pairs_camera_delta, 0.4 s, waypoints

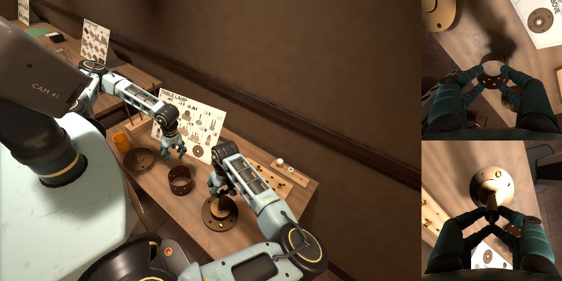R 38 190 748, -3 69 73, -92 26 -28, 15, tips 18 -15 130, 19 16 130, -19 5 127, -19 -5 127. L -161 62 856, -2 69 72, 95 -22 24, 27, tips 19 22 131, 19 -21 131, -19 -21 131, -19 21 131. Base. Camera 857, 2 -69 -72

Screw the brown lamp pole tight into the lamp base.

R: position x=+1 y=+0 z=+1 rotation rx=-0.2 ry=+2.2 rz=+2.3 grip=-15 thumb thumb_x=+1 thumb_y=+19 thumb_z=-8 index index_x=-2 index_y=-31 index_z=-17 middle middle_x=+0 middle_y=-20 middle_z=-13 ring ring_x=+0 ring_y=+20 ring_z=-13 | L: position x=+0 y=+0 z=+0 grip=+1 thumb thumb_x=+0 thumb_y=+0 thumb_z=+0 index index_x=+0 index_y=+0 index_z=+0 middle middle_x=+0 middle_y=+0 middle_z=+0 ring ring_x=+0 ring_y=+0 ring_z=+0 | base forward=+0 left=+0 turn_left=+0.0
